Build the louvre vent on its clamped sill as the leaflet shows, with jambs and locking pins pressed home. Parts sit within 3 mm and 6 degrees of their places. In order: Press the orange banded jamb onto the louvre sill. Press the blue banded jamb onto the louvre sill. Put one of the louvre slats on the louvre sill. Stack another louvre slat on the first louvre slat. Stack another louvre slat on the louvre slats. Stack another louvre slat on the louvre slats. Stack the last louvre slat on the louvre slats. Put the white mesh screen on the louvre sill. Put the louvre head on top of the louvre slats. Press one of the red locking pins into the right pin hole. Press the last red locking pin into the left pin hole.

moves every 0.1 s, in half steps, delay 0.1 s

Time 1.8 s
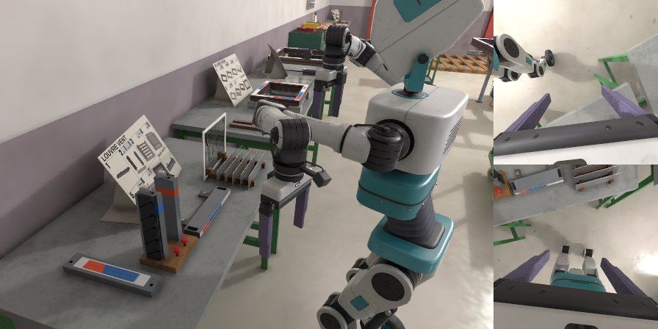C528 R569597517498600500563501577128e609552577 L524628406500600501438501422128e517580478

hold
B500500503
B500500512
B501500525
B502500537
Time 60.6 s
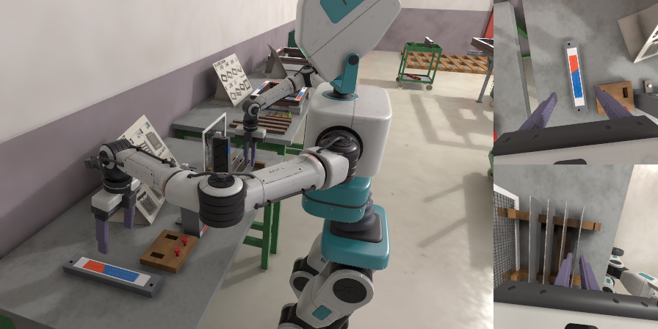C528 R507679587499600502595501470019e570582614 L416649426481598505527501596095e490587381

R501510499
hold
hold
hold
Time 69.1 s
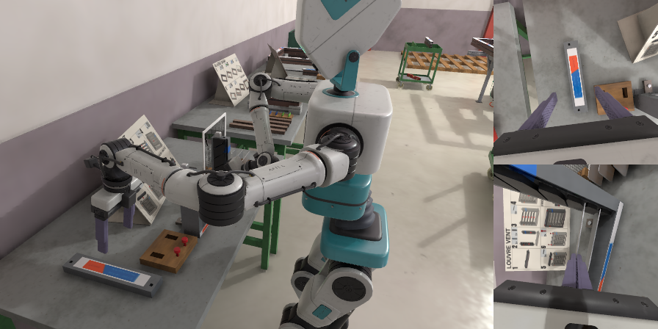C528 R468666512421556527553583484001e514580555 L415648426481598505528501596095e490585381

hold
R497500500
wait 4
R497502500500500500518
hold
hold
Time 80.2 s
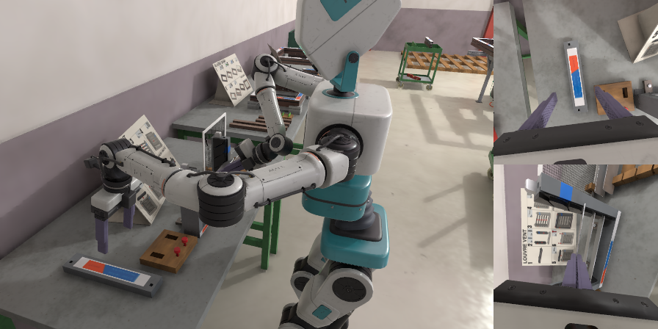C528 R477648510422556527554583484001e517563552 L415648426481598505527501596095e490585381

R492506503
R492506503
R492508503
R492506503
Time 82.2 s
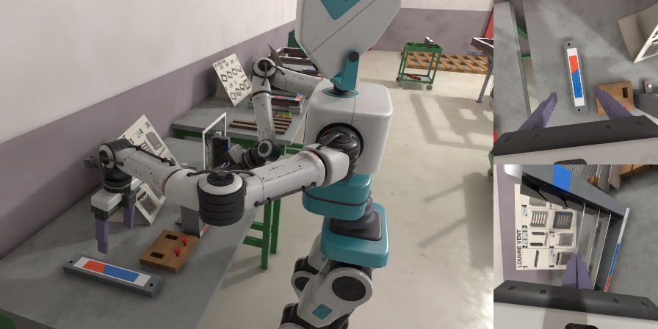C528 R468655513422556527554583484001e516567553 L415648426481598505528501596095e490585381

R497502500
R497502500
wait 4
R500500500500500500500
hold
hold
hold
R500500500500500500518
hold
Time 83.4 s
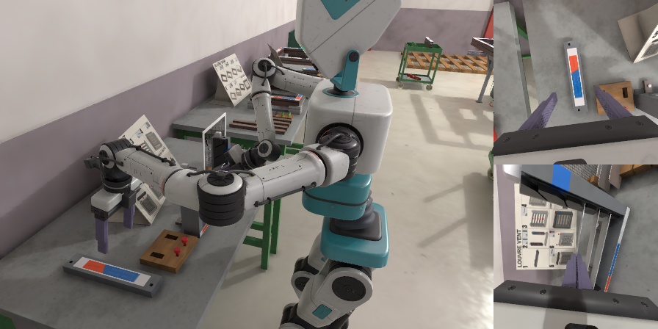C528 R468655513422556527554583484001e516567553 L415648426481598505527501596095e490585381

hold
hold
hold
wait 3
R508494497
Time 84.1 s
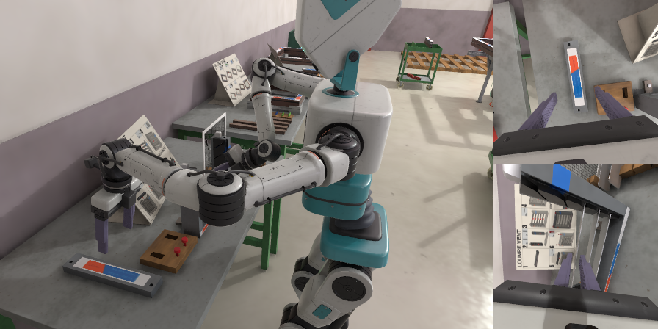C528 R468655513422556527554583484019e516567553 L415648426481598505528501596095e490585381

R518486493
R531476488
R544470489
R554472499497500492500
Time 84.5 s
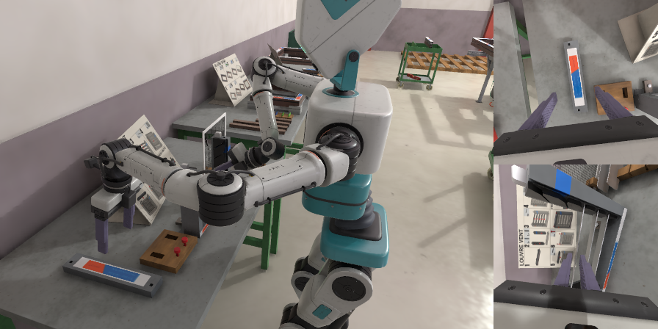C528 R473651511422556527554583483019e516564552 L415648426481598505528501596095e490585381

R558478512495502482500
R550490529494502475500
R540502539491500469500
R536506546489500468500
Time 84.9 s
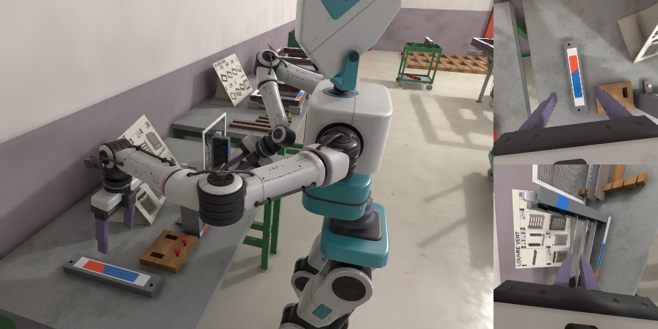C528 R484647513429566525563575481019e519560560 L415648426481598505528501596095e490585381

R536506546490500470500e547480584
R538508550491500469500
R538508556489500468500
R541510564489502468500
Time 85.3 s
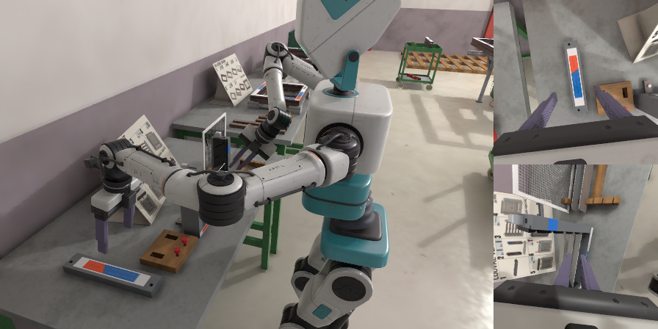C528 R493649525449584518580554475019e533556584 L415648426481598505528501596095e490585381

R542514571491502469500
R542516574491500469500
R540518580491500472500e583514569
R536520584492500473500
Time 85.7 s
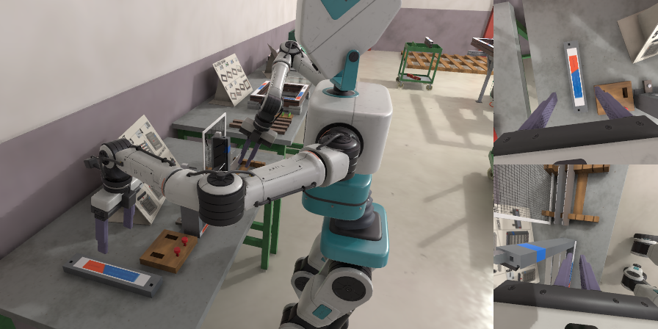C528 R502652541470595511590532472019e551558601 L415648426481598505528501596095e490585381

R528522583492500476500
R516522585494500480500
R500522586497500483500e547540532
R486520587500500489500
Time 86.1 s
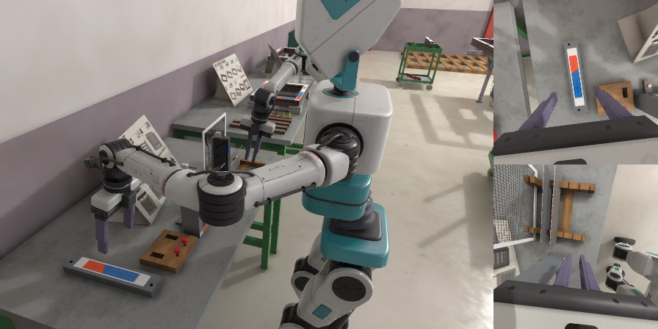C528 R506656559486599506594516470019e565566611 L415648426481598505528501596095e490585381

R476520583500500494500
R469522581500500497500
R465526580500500494500
R459526574498500493500
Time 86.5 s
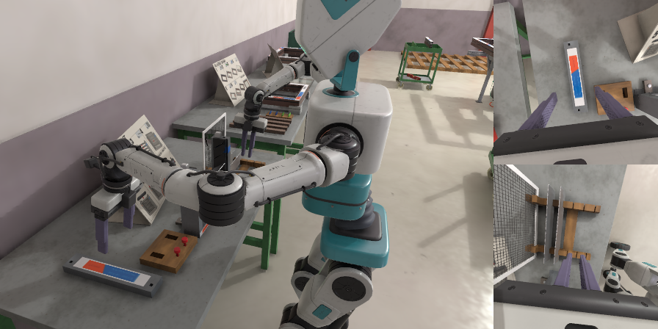C528 R501661577491599504595510470019e568571613 L415648426481598505528501596095e490585381

R452526567498500493500
R454530553498500493500
R461536538498500493500
R476544522500500494500
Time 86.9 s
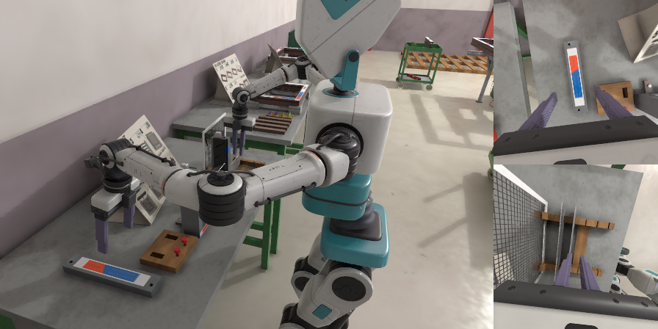C528 R491667591497600502595503470019e559575610 L415648426481598505527501596095e490585381

R492550509
R499546501
R499538499e490510496
R499528499
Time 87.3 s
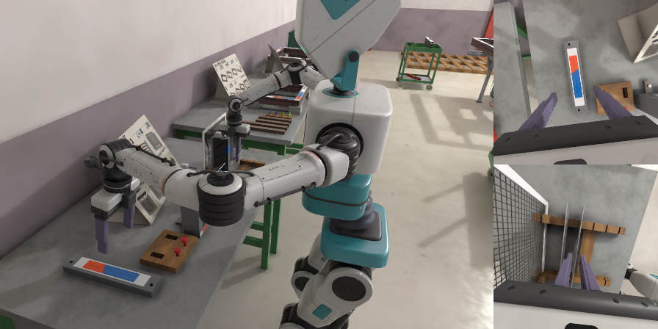C528 R489677593500600502595501470019e555579609 L415648426481598505528501596095e490585381

R499520499
R500510500
hold
hold
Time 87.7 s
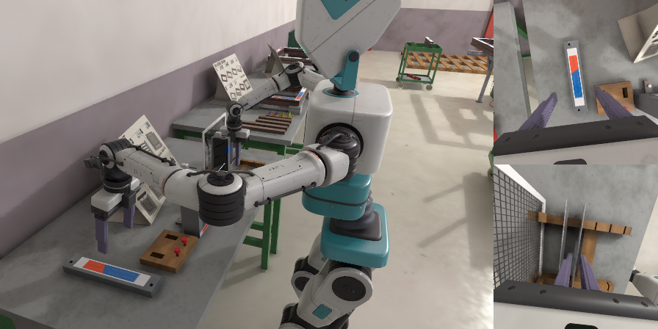C528 R489681592499600502595501470019e554580608 L415648426481598505528501596095e490585381

R500500500500500500481
hold
hold
hold
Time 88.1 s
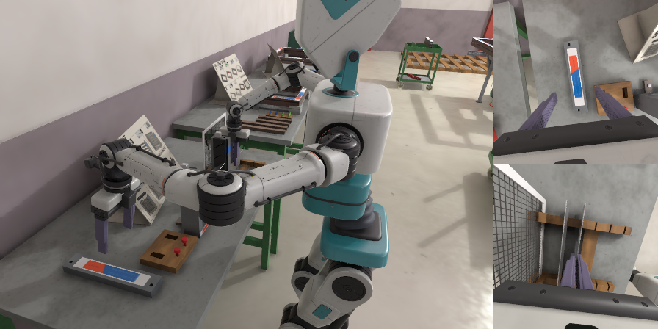C528 R489681592499600502595501470001e554580608 L415648426481598505528501596095e490585381

hold
hold
R500492500
R500484500
R500474500
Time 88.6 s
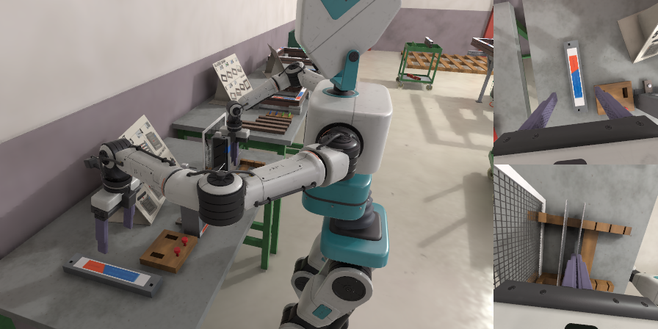C528 R489681592499600502595501470001e554579608 L415648426481598505528501596095e490585381

R500466500
R503460497
R507454493
R522456485
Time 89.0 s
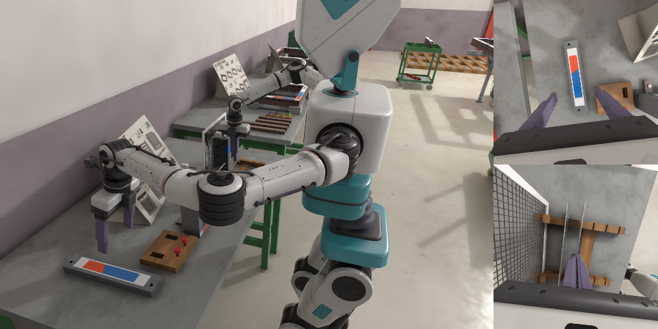C528 R490672592499600502595502470001e557575610 L415648426481598505528501596095e490585381

R538460475
R552464466
R559464459e546480513
R554464449500500500500
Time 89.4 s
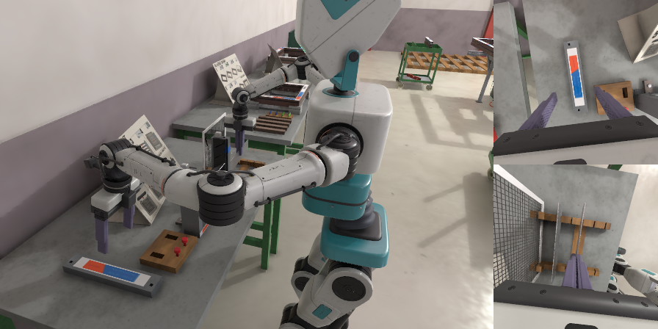C528 R497665587499600503595502470001e564573612 L415648426481598505528501596095e490585381

R544466440500500503500
R530470432501500504500
R517474428502500507500
R506478422502500507500e476476488
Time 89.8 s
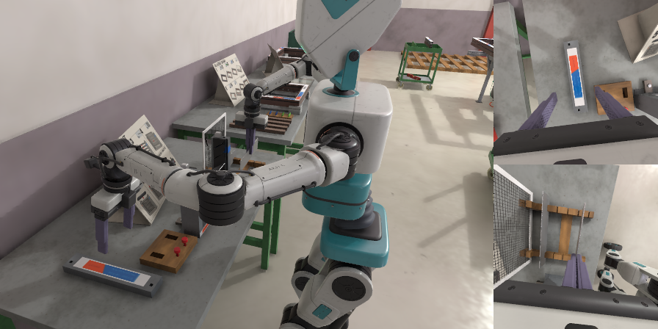C528 R507656573495600504595506470001e569568613 L415648426481598505527501596095e490585381

R500478422502500510500
R494474422503500511500
R490470421505500515500
R483468423505500518500e450464466
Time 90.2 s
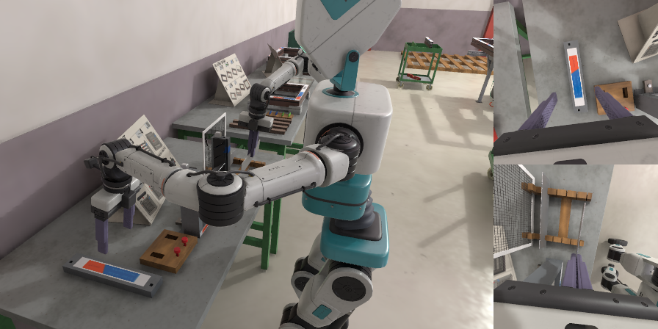C528 R507651556487599507594515470001e560563608 L415648426481598505528501596095e490585381

R479466424506500520500
R472462428506500523500
R466462431508498527500
R465464433509498528500
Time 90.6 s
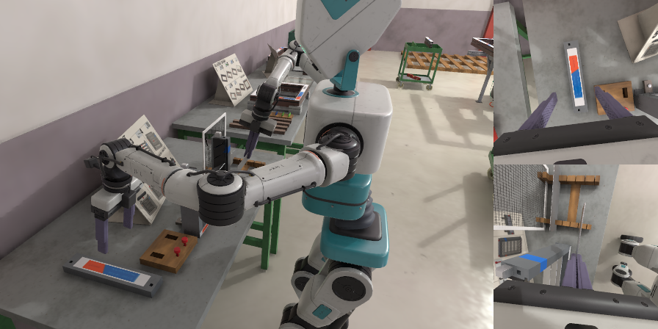C528 R501643540471595512590532471001e548554597 L415648426481598505527501596095e490585381

R466466434509500528500e445464430
R468470438508500530500
R471474444509500531500
R475476448509500531500
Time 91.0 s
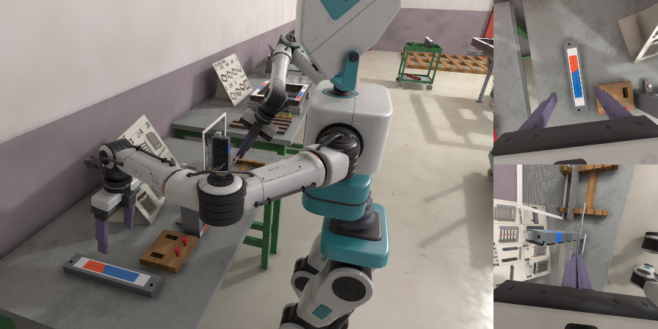C528 R494637526451585518581552475001e536548581 L415648426481598505527501596095e490585381

R478478448509500531500
R479480449509500531500e460484409
R481482451509498528500
R484484456508498527500
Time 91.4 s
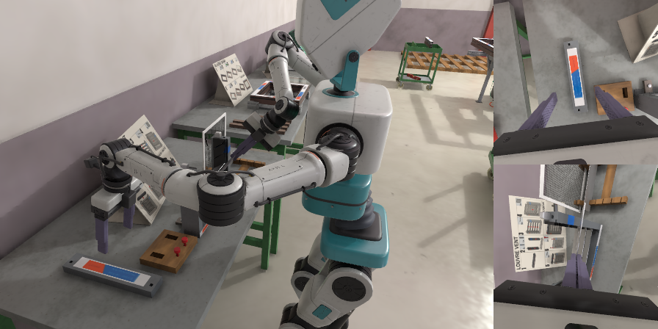C528 R490632514433570524567572479001e527545562 L415648426481598505527501596095e490585381

R487488465508500524500
R483498475506500517500
R478508485503500511500
R479512496502500507500
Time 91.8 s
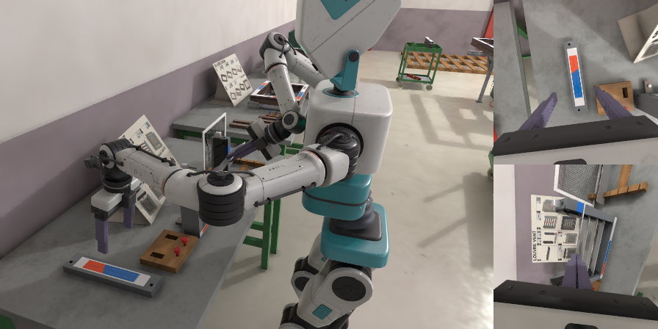C528 R486631507423558527555582483001e523546549 L415648426481598505527501596095e490585381

R484512502
R490508502
hold
hold
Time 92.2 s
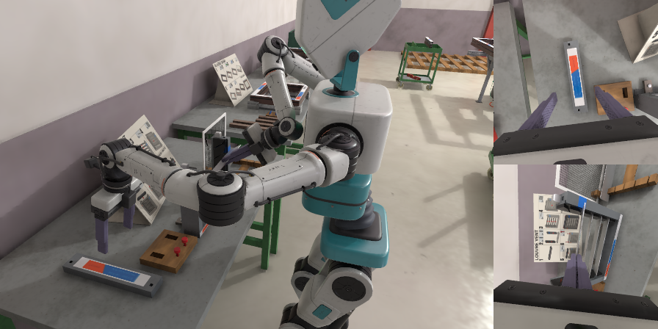C528 R483633507422556527553583483001e522548548 L415648426481598505528501596095e490585381

hold
R500502500
R497504500
R493506502
R492506503
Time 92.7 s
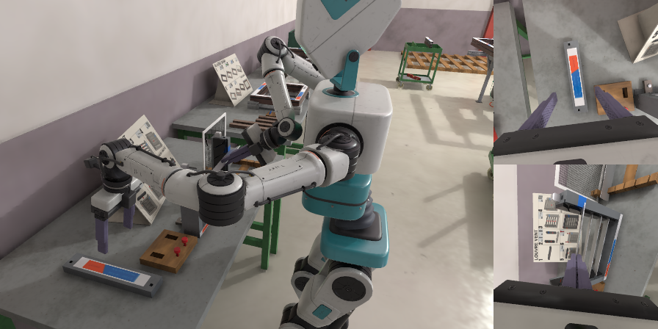C528 R482634507422556527553583483001e522548548 L415648426481598505527501596095e490585381

R492506503
R490506502
R490506502
R492506503
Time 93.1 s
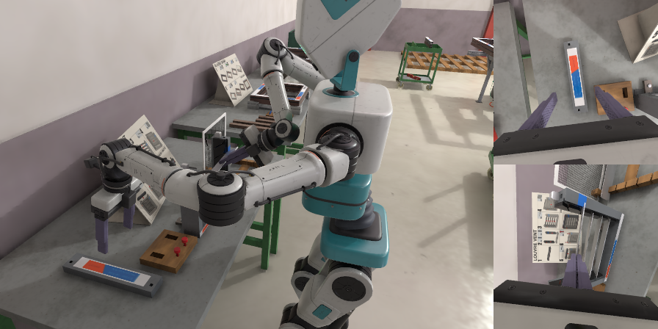C528 R481635508422556527553583484001e522549549 L415648426481598505528501596095e490585381

R489506503
R490506502
R492504500
R490504502
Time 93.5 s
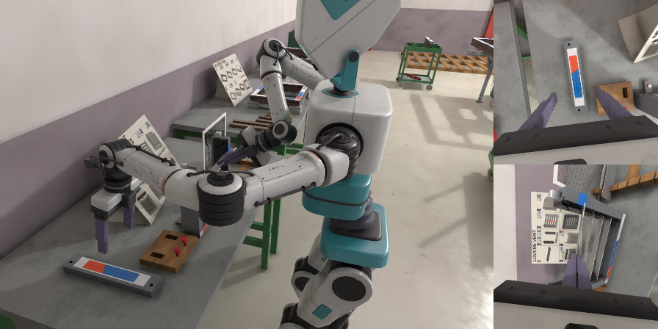C528 R479636509422556527553583484001e522550550 L415648426481598505528501596095e490585381

R489506500
R489506500
R492506500
R492506500
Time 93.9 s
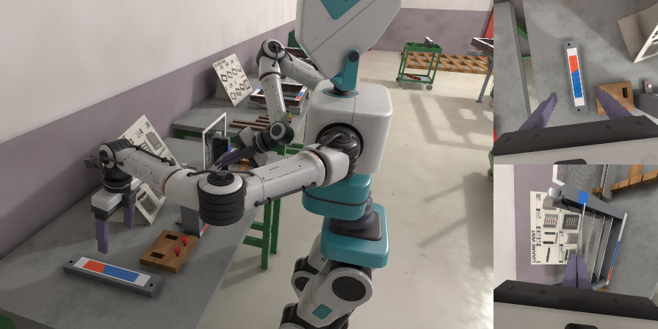C528 R477638510422556527553583483001e521551550 L415648426481598505528501596095e490585381

R490506502
R490506502e500498497
R490508502
R492508500
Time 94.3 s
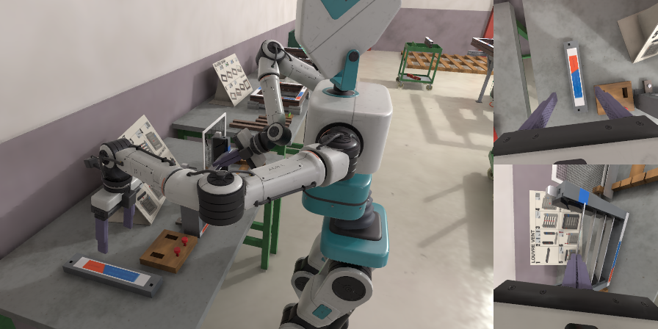C528 R475639510422556527553583484001e521551550 L415648426481598505528501596095e490585381

R493508502
R493506502
R492506503
R492508503
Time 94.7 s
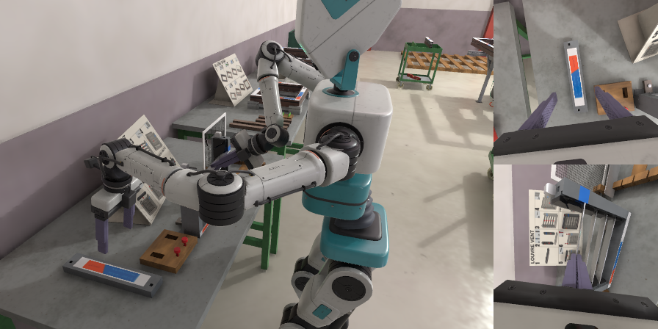C528 R473640511421556527553583484001e520552550 L415648426481598505528501596095e490585381

R490508502
R490508502
R492506503
R492506503
